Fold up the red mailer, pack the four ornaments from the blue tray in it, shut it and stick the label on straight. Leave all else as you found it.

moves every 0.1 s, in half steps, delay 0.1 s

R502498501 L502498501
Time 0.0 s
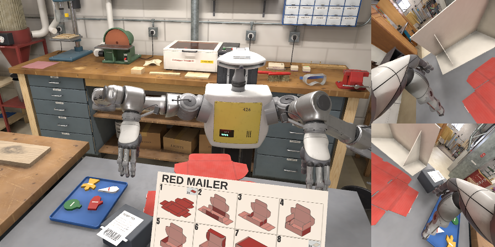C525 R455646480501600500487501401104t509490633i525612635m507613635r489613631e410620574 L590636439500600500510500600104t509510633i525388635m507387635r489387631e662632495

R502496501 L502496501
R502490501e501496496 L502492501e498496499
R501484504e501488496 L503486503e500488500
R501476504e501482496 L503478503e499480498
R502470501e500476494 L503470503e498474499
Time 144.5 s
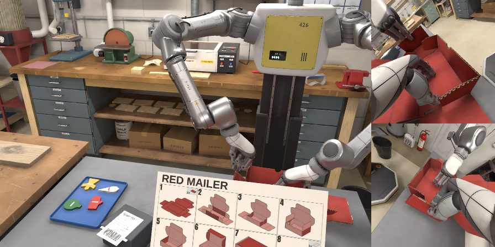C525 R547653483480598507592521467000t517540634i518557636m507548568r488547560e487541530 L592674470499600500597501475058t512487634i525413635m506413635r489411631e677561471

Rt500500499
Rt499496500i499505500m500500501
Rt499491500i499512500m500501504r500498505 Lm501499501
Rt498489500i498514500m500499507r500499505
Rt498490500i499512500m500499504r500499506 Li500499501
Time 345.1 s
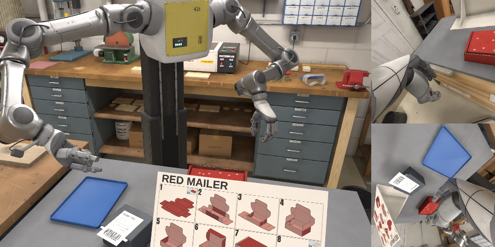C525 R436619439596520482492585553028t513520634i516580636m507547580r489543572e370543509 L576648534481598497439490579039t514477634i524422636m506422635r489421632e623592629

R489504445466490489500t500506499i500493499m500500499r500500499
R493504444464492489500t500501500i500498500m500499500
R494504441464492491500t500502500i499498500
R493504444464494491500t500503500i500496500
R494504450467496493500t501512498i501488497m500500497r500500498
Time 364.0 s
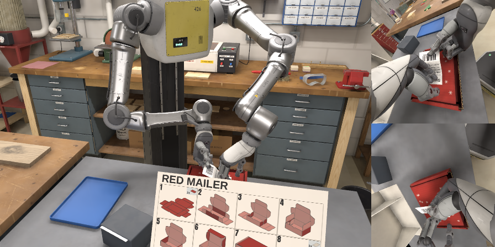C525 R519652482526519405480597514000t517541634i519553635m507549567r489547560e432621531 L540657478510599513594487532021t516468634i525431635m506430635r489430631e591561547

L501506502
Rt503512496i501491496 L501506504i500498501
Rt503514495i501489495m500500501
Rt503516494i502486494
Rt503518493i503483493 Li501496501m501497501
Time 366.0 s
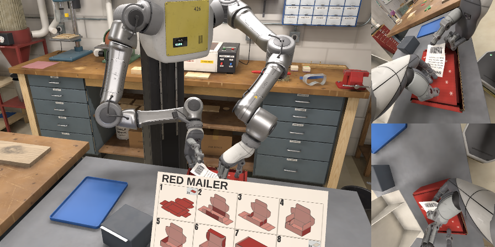C525 R510651487526519405480597514012t516534634i516574633m507548576r489544570e423620534 L539658478509599512594487532023t516468634i525427636m506431635r489430631e590562547

Ri500495501m500500502 Li499500500
Ri500495501m500500502 Li499501500m501494502
Ri500495501m500500502 Li499502500
R501498502i500496501
Rm500500502 Li499503500
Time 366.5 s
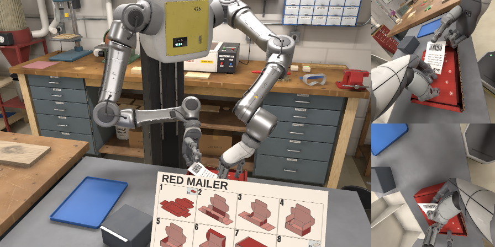C525 R508651487526519405480597514008t516533634i516568635m507547579r489544571e421620535 L539658478509599512594488532023t516468634i525427636m506431635r489430631e590562547

Li499503499
Li499504499m500494502
R502500501
R503500503 Li500501500
Lm500493504
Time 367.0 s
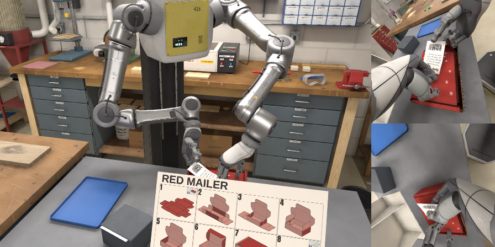C525 R508651487526519405480597514007t516533634i517566636m507547580r489544571e421620535 L539658478509599512594487532021t516468634i524431635m507431634r489430631e590562547

Ri499500500 Li501499500
Ri499501500
hold
hold
Ri500499500 L505506503m500493504
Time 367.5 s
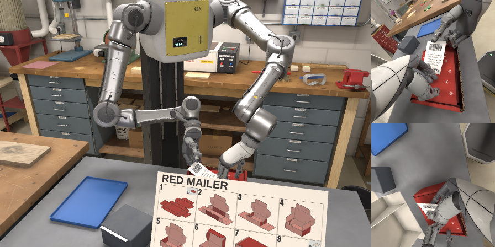C525 R508651487526519405480597514008t516534634i516567636m507548580r489544571e421620535 L539658478509599512594487532022t515468634i525431635m507431635r489430631e590562547

R502496501t500502501 L507496504
R502492501t500503500i501495499m500500499 L511484503
R502492501t500508498i501491497m500500497r500500497 L519478501
R501492502t500507497i501492497m500500496 L527474501m500502499e515482502
R499490504500500500500t500509497i501492497r500500497 L534474503m500505497e518482503
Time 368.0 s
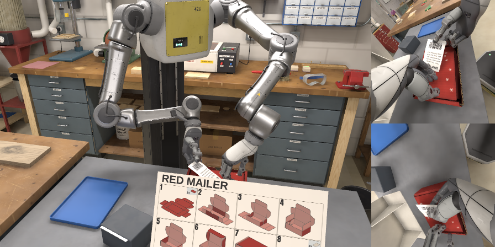C525 R509650487526519405480597514000t517539633i518559634m507548578r489544569e421620535 L543655478510599513594487532025t515468634i525430635m507424638r489430631e592560548

R499490504t499503499i500498499m500500497r500500497 L536474502m500506497e516488506
R501492502t500504499i501496499m500500497r500500497 L538476502e514492504
R502492501t500505498m500500497r500500497 L538480502e514492506
R504486501t500506498i501494498m500500497r500501497 L523488502
R508478500t500507498i501494498m500500497r500501497
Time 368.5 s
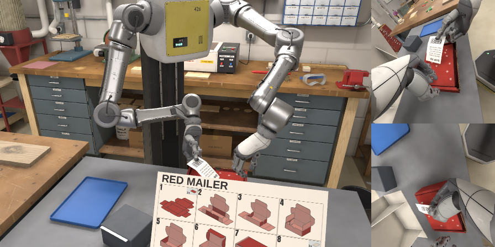C525 R509647487526519405480597514000t517543632i519556633m507548573r489544564e422620534 L552649477510599512594487532022t515468634i525430635m507430635r489430631e598556550

R510476497500498500500t500506498m500500497r500501497
R512480492500492500500t500507498i501494498m500500497r500501498
R521490486500482500500t500507498i501493498m500500497
R528498480500474500500t500507498m500501498r500502499
R531502479500470500500t500508498
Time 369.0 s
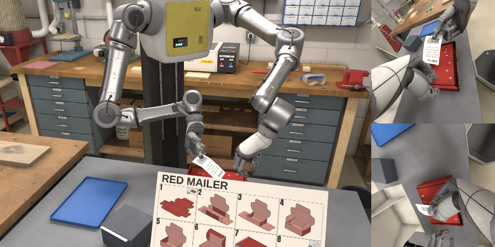C525 R514643484535519408478597512000t517543632i519555633m507548569r489546561e423619530 L553649477510599513594487532022t515468634i525430635m507430635r489430631e598555550

R529504484500472500500t500508497i501493497
R519500493500482500500t500509497i501492497
R506498500500492500500t500509497 L499496504
Rt500509497
Rt500509497
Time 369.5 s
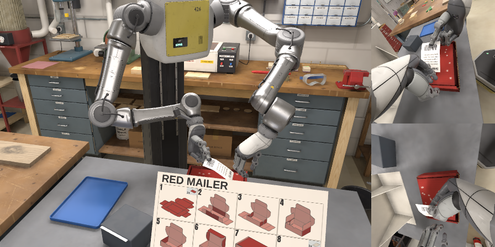C525 R519644481549519415476597509000t517543633i518555634m507549568r489547560e420615523 L553649477510599513594486532022t515468634i525430635m507430635r489430631e598555550

Rt500509497
Rt500509497i501491497
hold
hold
Rt501510496 L501498504
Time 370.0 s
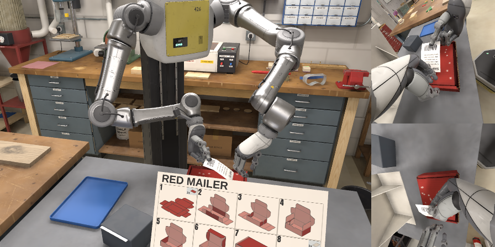C525 R519644481549520415477597509000t517543633i518555634m507549568r489547560e420615523 L553649477510599513594486532022t515468634i525430635m507430635r489430631e598555550

Rt501511496
Rt501511496i502491496 L502498506
Rt501510497 L504498505
hold
hold
hold
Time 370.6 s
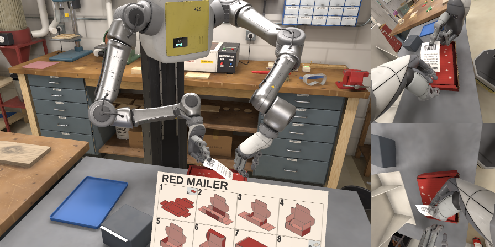C525 R519644481549519415477597509000t517543633i519555634m507549568r489547560e420615523 L553649477510599513594486532022t515468634i525430635m507430635r489430631e599555550

R498510501508498498500 L490496503
R496522499513496496500 L480496503501500498500
R495524497513494494500 L476496503503500495500
R496522499512496497500 L476496503503500495500
R496516501507498502500 L478496502503500497500
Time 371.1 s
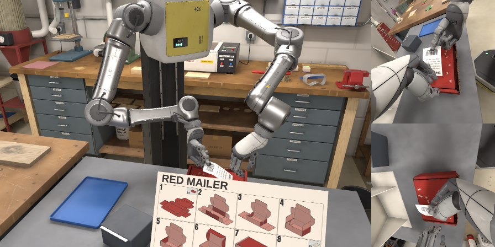C525 R519649481552525418479596516000t517543633i519555634m507549568r489547560e417614523 L549649477512598514593484532022t515468634i525430635m507431635r489430631e597555549

R499512502505498509500 L478500504503500497500
R501508504505500517500 L481504505
R504504505505500524500e537506490 L483506505
R504504505505500526500 L483506505
R501504504505502526500 L483506505
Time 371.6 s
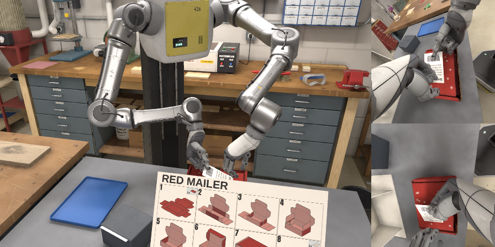C525 R518653481549536421466592521000t517543633i519555634m507549568r489547560e421614521 L544650478514598516593482531022t515468634i525430635m507431635r489430631e593555546

R501502502505502524500 L481506505
R502502501505502524500 L481506505
L485514506e484508494
R502500501502500506500 L489520505
L491522507
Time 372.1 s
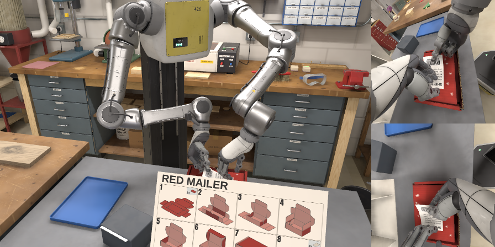C525 R518654481541547422450583524000t517543633i519555634m507549568r489547560e429614518 L539653478514598516593482531022t515468634i525430635m507431635r489430631e590556545

L493520506
L497518503
L499514502
L499512502
L501514504m500498501
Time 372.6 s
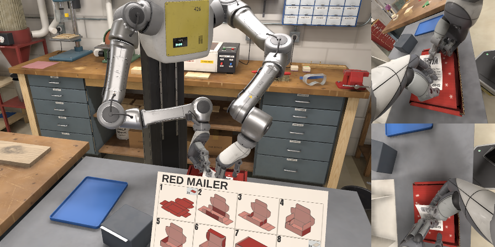C525 R518654481540547422450583524000t517543633i519555634m507549568r489547560e430614517 L537658478514598516593482531020t515468634i525432635m507433634r489431631e587560545

Lm500496502
L505512505i500497501r500497501
Lm500494503
Li500496501
Lm500493504r500496502
Li500495502
Lm500492504r500495502
Lm500491504
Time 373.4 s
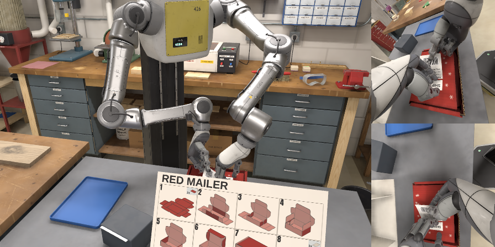C525 R518654481540547422450583524000t517543633i519555634m507549568r489547560e430614517 L537658478513598515593483531019t516468634i525432635m507433634r489432631e587561545

Rt502508497i501493497 Li500495501
Rt500503499i500498499 Li500495501m500491504r500495502
Rt500499500i500501500 Li500494501m499490504
hold
Rt500499500i500501500 Lm500489504r500495502
Rt500499500 Lm500489505
R501498502t500497500i500503500 Lr500495502
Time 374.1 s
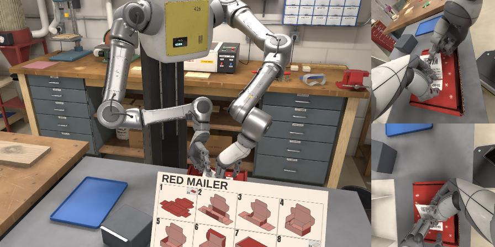C525 R518654481540547422450583524000t517542633i519557634m507549568r489547560e430614517 L537658478513598515593483532020t516468634i524431635m506432634r489431631e587561545

Rt499497500i499504500 Lm500489505
Ri500504500 Lm500488505r500494502
hold
Ri500501499 Li501495501m500487505
hold
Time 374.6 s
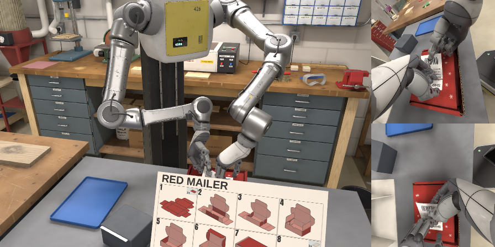C525 R518654481540547422450583524000t517539633i519562634m507549568r489547560e430614517 L537658478513598515593483532021t516468634i524430635m506432634r489430631e587561545

L501514504
R497498503i500499500 Li501496501m500486505r499494501
R495498504
R492498502i500498500 Lm500486506
R490498501i500497499
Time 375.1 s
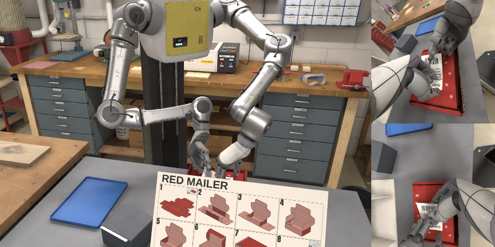C525 R518654481541547422450583524001t517539633i518563634m507549568r489547560e430614517 L538658478513598515593483532021t516468634i525430635m506432635r488429631e587561545

Ri500496499 Lm500485506
Li500497501r500496501
Ri501496499 Lr500497501
Li500498501m501484506
Ri501497499
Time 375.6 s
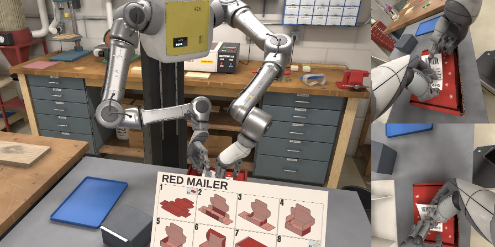C525 R517654482541547422450583524000t517539633i518561634m507549568r489547560e429614517 L538658478513598515593483532021t516468634i525429636m506432635r488428631e587561545

Lr501498501
R498498501 Li500498500
Lm500483506r500499501
R498498501 Lr500499501
R495498504 Li500499500m500482506r500499501
R493498504i500499500 Lr500499501
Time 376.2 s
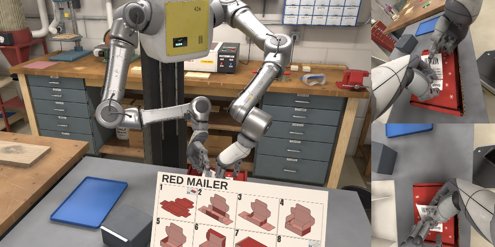C525 R517654482540547422450583524000t517539633i519560634m507549568r489547560e429614517 L537658478513598515593483532021t516468634i525430636m507432635r489429632e587561545

R492498502t500498500i499505501m500498504r500498505 Lm500481506
R490500503t499497501i498506502m500499504r500497507 Lr500500501
R492500502t499497501i498506501m500499508r500497507 Lm500480506
R492500502m499500505r500499505 Li501500500
R490498503t500499500r500500504 Li500501500m500479506
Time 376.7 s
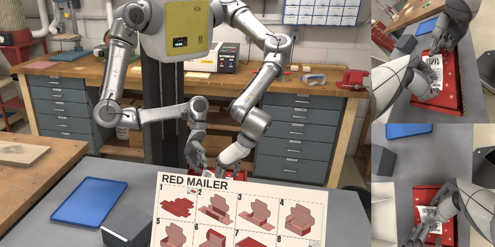C525 R515654482540547422450583524003t516536634i517564635m507547572r489544566e426614518 L537658478513598514593483532021t516468634i525429636m506433635r489429632e587561545

R487496504t500499500m500500502
R487494504m500500502
R488496503m500500502 Lm500478506
R492498502m500500502 Lr500499500
Rm500500502 Lm500477506r500499500
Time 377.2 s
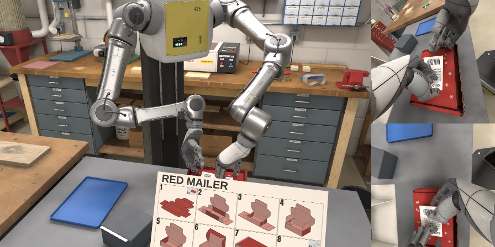C525 R511653483541547422450583524006t516535634i517566635m507547578r489544571e423613518 L537658478513598514593483532021t516468634i525430636m506432635r489430632e587561545

Rm500500502 Lr500500499
Lr500501500
Lm500476506
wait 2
Lm500476506
Lm501475506
R499500498
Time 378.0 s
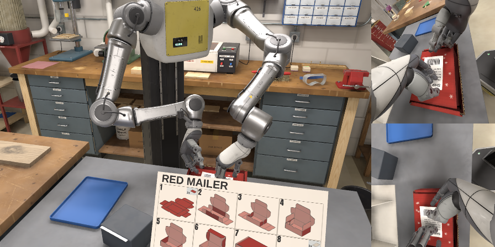C525 R511653483540547422450583524006t516535634i517566635m507547580r489544571e423613518 L538658478513598515593483532021t516468634i525430636m506432635r489430631e587561545

Lr500499500
hold
Lm500475506
hold
R499498502 L501512504i500501499
